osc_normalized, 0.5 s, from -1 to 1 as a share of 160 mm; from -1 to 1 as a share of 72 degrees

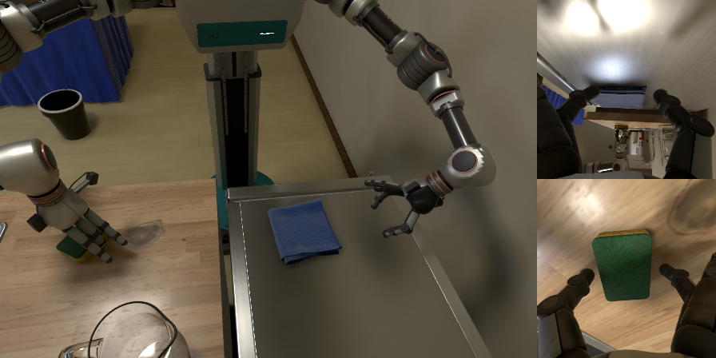R 579 -457 945, 1 1 -100, 60 80 1, 84, tips 0 -51 145, 23 101 131, 0 50 147, -23 100 132. L 661 271 924, -7 -59 -81, 99 -12 0, 69, tips 0 44 145, 23 -103 129, 0 -42 146, -23 -103 129. Base. Camera 1025 -161 1578, -63 19 -75, 23 97 6

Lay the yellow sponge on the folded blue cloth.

[-0.002, 0.001, -0.057, 0.000, 0.000, 0.000, -0.32, 0.000, 0.010, -0.002, 0.000, 0.000, 0.000, 0.000, -0.006, 0.000, 0.000, 0.000, 0.000, 0.000, 0.000, 0.000, 0.000, 0.000, 0.000, -0.10, 0.000, 0.000, 0.000, 0.000, 0.000, 0.000, 0.000, 0.000, 0.000, 0.000, 0.000, 0.000, 0.000, 0.000, 0.000]
